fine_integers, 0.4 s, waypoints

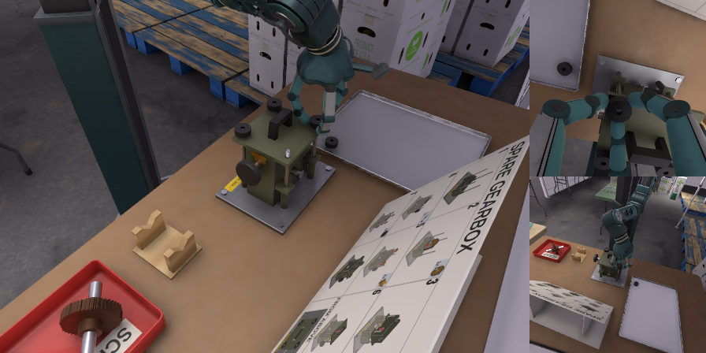R 333 -359 162, 1 0 -100, -89 -45 -1, 29, tips 0 -22 152, 20 12 153, -20 12 153. Base. Camera 120 -893 571, 14 69 -70, 98 -19 1
33277,-35855,16237,-26746,16405,-66,2896,0,-2193,15238,2008,1160,15304,-2011,1161,15258,0,0,0

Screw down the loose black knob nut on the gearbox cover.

33266,-35889,16206,-26742,16412,-63,905,0,-361,14382,-537,-324,13784,358,-237,13827,-2,2,-3
